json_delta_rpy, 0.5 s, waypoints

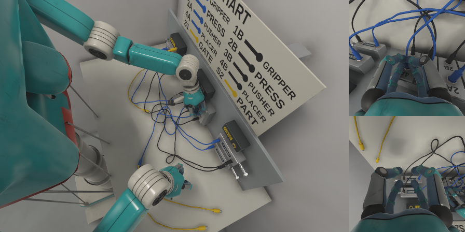R 332 -280 161, 44 1 -90, 63 71 31, 30, tips 0 -22 123, 22 0 123, 0 22 123, -22 0 123. L 512 -62 132, 16 -34 -93, -69 63 -35, 6, tips 0 6 121, 8 0 122, 0 -13 124, -14 0 123. Base. Camera 237 -331 764, 26 40 -88, 91 -40 9

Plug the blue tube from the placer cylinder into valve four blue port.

{"right": {"position": {"x": 2.4, "y": -0.3, "z": -0.6}, "rotation": {"roll": 0.0, "pitch": 0.1, "yaw": 0.0}, "thumb": {"thumb_x": 0.0, "thumb_y": -0.3, "thumb_z": -0.2}, "index": {"index_x": 0.1, "index_y": 0.0, "index_z": 0.0}, "middle": {"middle_x": 0.0, "middle_y": 0.0, "middle_z": 0.2}, "ring": {"ring_x": 0.0, "ring_y": 0.0, "ring_z": -0.1}}, "left": {"position": {"x": -6.6, "y": -0.6, "z": -0.7}, "rotation": {"roll": -0.2, "pitch": -1.5, "yaw": 0.4}, "grip": 0.00, "thumb": {"thumb_x": 0.0, "thumb_y": -12.2, "thumb_z": -7.8}, "index": {"index_x": -20.1, "index_y": 0.0, "index_z": -14.1}, "middle": {"middle_x": 0.0, "middle_y": 23.9, "middle_z": -15.5}, "ring": {"ring_x": 23.7, "ring_y": 0.0, "ring_z": -15.2}}, "base": {"forward": 0.4, "left": 0.0, "turn_left": 0.0}}
